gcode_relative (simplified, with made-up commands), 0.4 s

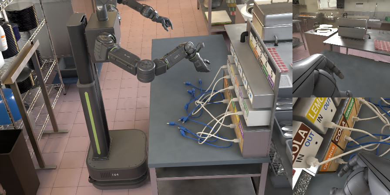R 656 -172 198, 62 62 -47, 17 -70 -69, 15, tips 13 20 104, 13 58 105, 5 36 63, -8 34 55, -18 33 50. L 446 355 228, 42 -50 -76, -77 -64 0, 17, tips 13 -19 104, 13 -60 105, 5 -37 62, -8 -34 56, -18 -33 50. Base. Camera 412 -1928 1178, -7 83 -55, 100 2 -9

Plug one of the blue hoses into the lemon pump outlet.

T1 G91 G1 X-23.4 Y22.8 Z-15.6 A-5.7 B-1.1 C12.4 S14.9
